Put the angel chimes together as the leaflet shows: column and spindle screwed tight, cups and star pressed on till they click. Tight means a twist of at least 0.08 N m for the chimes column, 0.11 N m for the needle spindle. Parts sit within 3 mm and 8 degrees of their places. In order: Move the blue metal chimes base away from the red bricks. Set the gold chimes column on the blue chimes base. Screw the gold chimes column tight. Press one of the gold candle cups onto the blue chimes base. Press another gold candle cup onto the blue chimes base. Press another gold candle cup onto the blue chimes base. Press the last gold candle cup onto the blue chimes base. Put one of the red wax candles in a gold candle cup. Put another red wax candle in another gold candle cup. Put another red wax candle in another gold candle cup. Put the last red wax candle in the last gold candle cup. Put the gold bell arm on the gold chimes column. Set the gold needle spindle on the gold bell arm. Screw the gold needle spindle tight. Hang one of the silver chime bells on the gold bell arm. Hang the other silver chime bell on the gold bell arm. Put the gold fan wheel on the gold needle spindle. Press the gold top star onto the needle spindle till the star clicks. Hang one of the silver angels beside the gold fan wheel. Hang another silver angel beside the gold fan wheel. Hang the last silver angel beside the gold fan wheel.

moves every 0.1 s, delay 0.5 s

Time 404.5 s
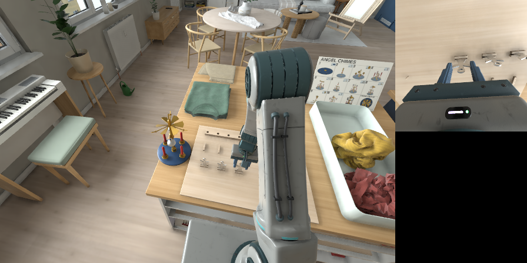C548 R546681358500600500402500522043e531544320 E510548

R480490507500518500500
R480490506500518500500
R480490505500518500500
R480490505500519500500
R480490506500519500500
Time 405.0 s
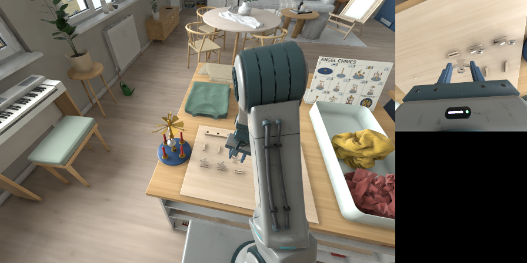C548 R538670362500600500410500543043e523540313 E510548

R480490507500518500500
R480490507500518499500
R480490507500518500500e480503493
R479490507500518500500e481504493
R479490508500518500500
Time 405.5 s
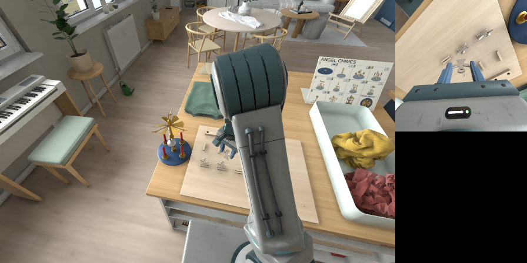C548 R528665365500600500429500571043e514540309 E510548

R480490508500518500500
R480490507500518500500
R480490507500518500500
R480490508500518500500
R480490507500518500500
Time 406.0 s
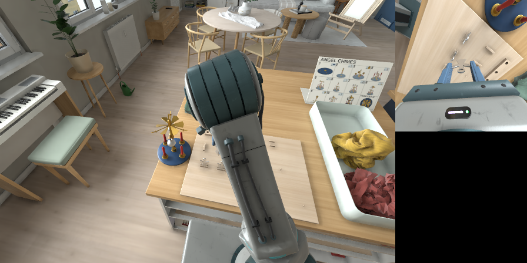C548 R517660368500600500456500590043e505541305 E510548

R480490507500519500500
R479490507500519500500
R480490508500518500500
R480491507500518500500
R480490507500518500500
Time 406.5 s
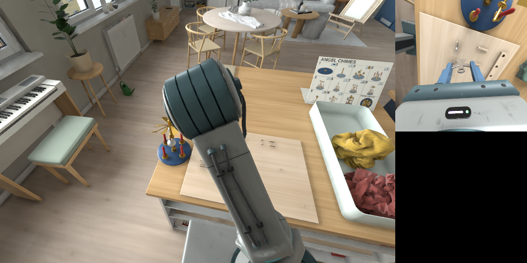C548 R506654372500600500487500599043e498543302 E510548

R480491507500517500500
R484496507500515500500
R487502505500512500500
R493507503500507500500
R497508501501503500500
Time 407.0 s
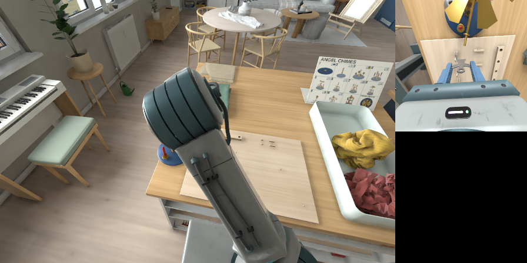C548 R496649376500600500521500598043e491546300 E510548

hold
R500502500
hold
hold
hold
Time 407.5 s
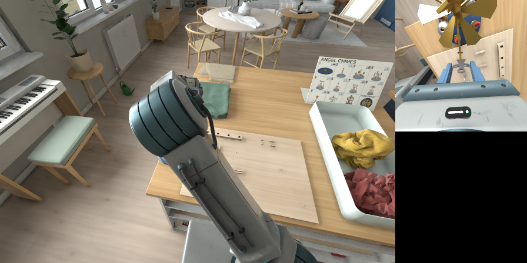C548 R488648379500600500544500590043e486550301 E510548

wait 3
R499500500
R497500501
R495500503499500500500
R495499503
R496500503
R496501502
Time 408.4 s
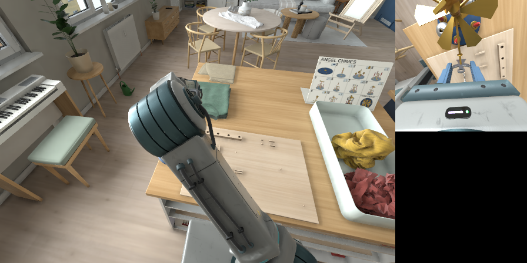C548 R488649379500600500544500590043e485550301 E510548

R495501502
R495502503
R496502502
R496503502e494505501
R496502502
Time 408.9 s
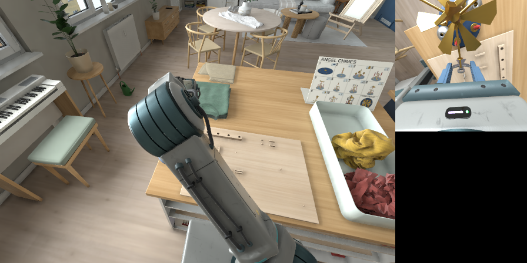C548 R486649380500600500544500590043e484552302 E510548

R495502503
R496502503
R496503502
R497503501
hold
